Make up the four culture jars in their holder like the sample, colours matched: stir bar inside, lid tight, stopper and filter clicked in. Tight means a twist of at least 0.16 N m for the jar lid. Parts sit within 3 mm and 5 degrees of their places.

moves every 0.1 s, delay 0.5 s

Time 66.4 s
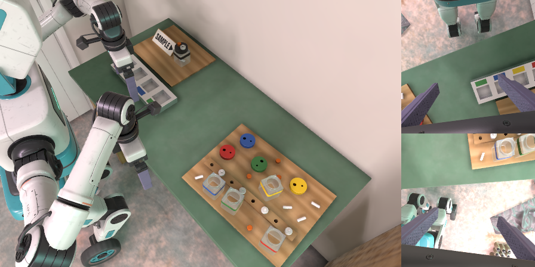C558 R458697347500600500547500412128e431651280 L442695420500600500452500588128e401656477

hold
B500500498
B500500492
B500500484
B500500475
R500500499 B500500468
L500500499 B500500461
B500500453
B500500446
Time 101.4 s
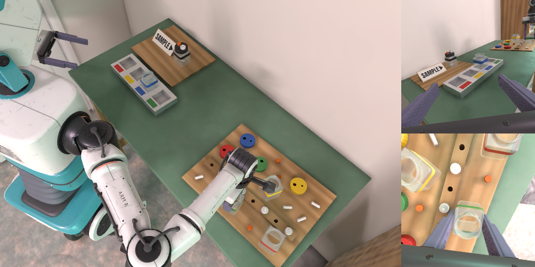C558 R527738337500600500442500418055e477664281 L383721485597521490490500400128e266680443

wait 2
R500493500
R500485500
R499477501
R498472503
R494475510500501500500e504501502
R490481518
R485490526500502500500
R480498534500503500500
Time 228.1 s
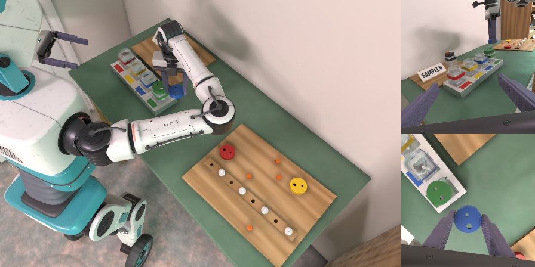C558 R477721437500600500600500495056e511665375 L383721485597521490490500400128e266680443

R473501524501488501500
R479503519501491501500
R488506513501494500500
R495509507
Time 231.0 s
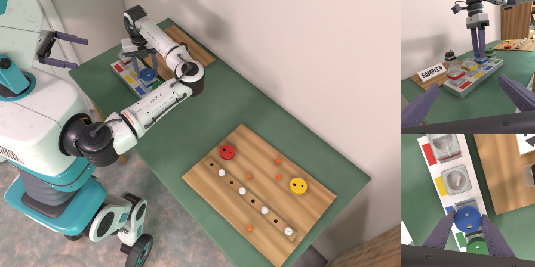C558 R450729463500600500598500518056e494667403 L383721485597521490490500400128e266681443

R501502500500539500500e500497500
R501502500500538500500
R501502500500538500500
R501502500500539500500
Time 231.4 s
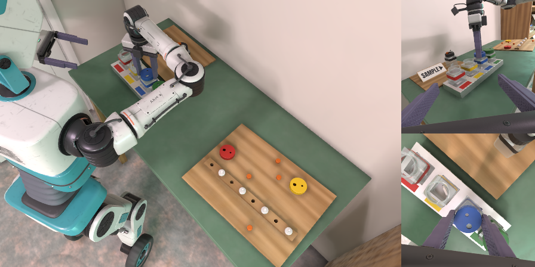C558 R450729463500600500593500464056e494668402 L383721485597521490490500400128e266681443

R501501500500539500500
R500501500500538500500
R500501500500538500500
R500501500500539500500
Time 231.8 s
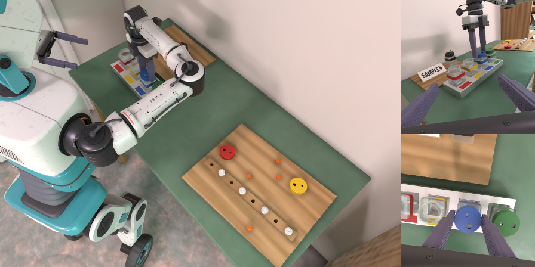C558 R450729462500600500552500414056e495667402 L383721485597521490490500400128e266680443

R500502500500539500500
R500502500500538500500
R500502500500538500500
R500502500500538500500
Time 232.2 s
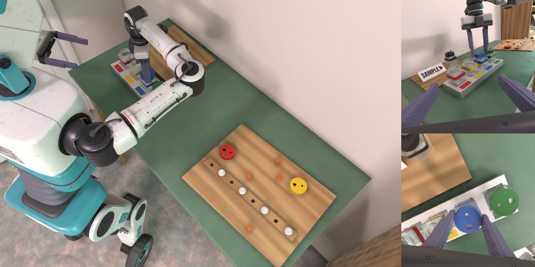C558 R450729462500600500503500400056e495667402 L383721485597521490490500400128e266680443

R500502500500539500500
R500502500500539500500
R500502501500538500500
R500502501500538500500e500496500
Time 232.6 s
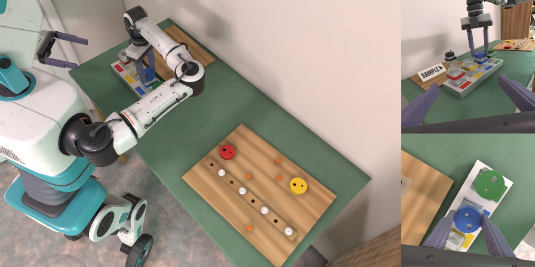C558 R450729462500600500447500415056e495667402 L383721485597521490490500400128e266680443

R500502501500539500500
R500502501500539500500
R500502501500538500500
R500502501500538500500
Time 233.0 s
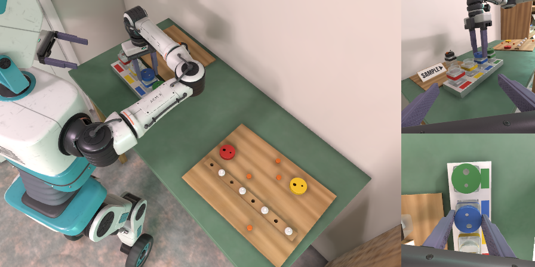C558 R450729462500600500409500458056e495667402 L383721485597521490490500400128e266680443

R500502501501539500500
R500502501501539499500
R500502501500538500500
R500502501500538500500
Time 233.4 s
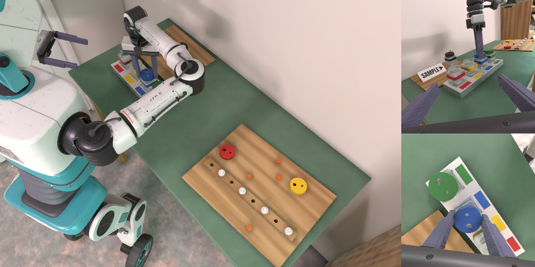C558 R450729462500600500401500515056e495666402 L383721485597521490490500400128e266680444

R500502501500539500500
R500502501500539500500
R500502501500538500500
R500502501500538500500
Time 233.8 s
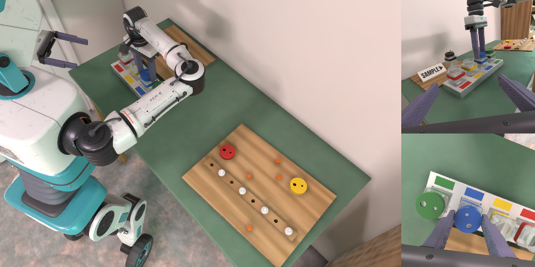C558 R449729462500600500426500567056e495665402 L383721485597521490490500400128e266680443

R500502501500538500500
R500502500500537500500e500496499
R500502500500534500500
R500502500500528500500
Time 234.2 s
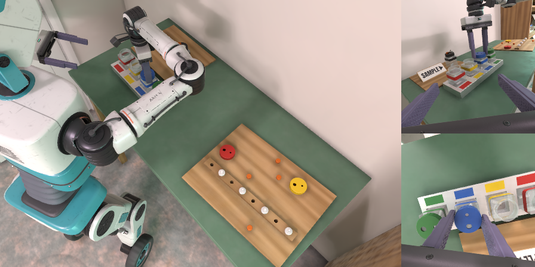C558 R449729462500600500475500597056e494666402 L383721485597521490490500400128e266680443

R500501501500521500500
R500501501500511500500
hold
hold
